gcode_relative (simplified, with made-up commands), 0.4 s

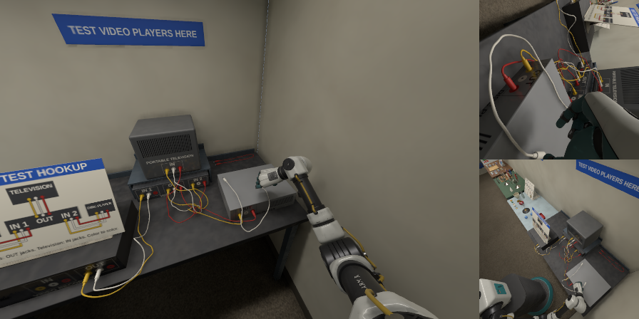R 573 -359 152, 57 -9 -82, 12 99 -3, 25, tips 15 19 124, 16 74 125, 6 43 74, -10 40 66, -21 39 60. Base. Head -21 32. Camera 80 -41 688, 78 -31 -55, -37 -93 0

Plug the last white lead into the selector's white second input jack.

G91 G1 X3.7 Y1.6 Z-1.7 A-0.1 B0.2 C0.0 S25.4
M100 (base) 60.6 28.9 3.8
